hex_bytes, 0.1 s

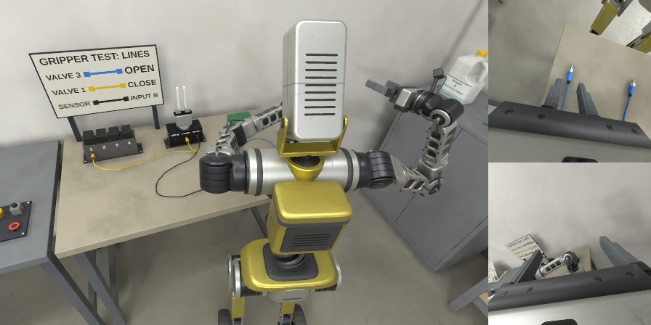R 462 409 837, -55 7 83, 82 24 53, 110. L 267 805 927, 19 91 -37, -90 0 -44, 30. Base. Camera 860, 5 68 73, 100 -7 0

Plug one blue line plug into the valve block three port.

80080080080080080000080B7FD8767F280181CBB3800800800
